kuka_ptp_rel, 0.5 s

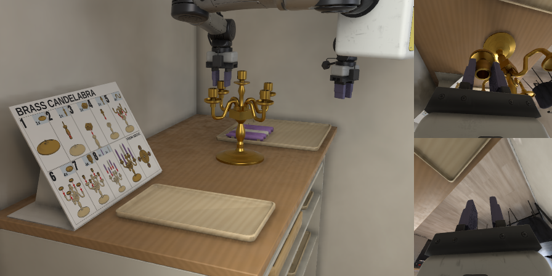R joints 75 69 -107 136 63 -73 77, 314 -290 1049, 0 0 -100, -8 -100 0, 28. L joints 87 21 -103 85 88 -76 0, 560 71 1098, -1 1 -100, -90 -43 0, 29. Torso joints 523. Base. Camera -547 1145 1321, 71 -65 -26, -67 -74 1

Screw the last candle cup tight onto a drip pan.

R: PTP_REL {A1 0.24, A2 0.12, A3 0.11, A4 0.20, A5 0.28, A6 -0.20, A7 -0.04}
L: PTP_REL {A1 0.60, A2 0.05, A3 -0.69, A4 0.24, A5 0.32, A6 0.86, A7 -59.86}
L: GRIP(0.4)
SET_torso({t1 -2.1})
